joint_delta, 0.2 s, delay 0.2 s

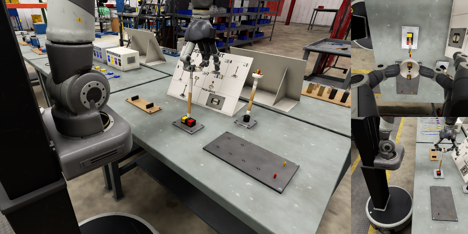R joints -14 3 -13 112 -21 76 -26, 513 12 272, 0 0 -100, 99 10 0, 37, tips 0 -31 158, 30 101 174, 0 29 160, -30 96 176. Torso joints 710. Camera -52 -535 504, 56 66 -50, 77 -64 2

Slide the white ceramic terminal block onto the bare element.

R495499504501499501509485t500503498i500500500m500494498r500500500
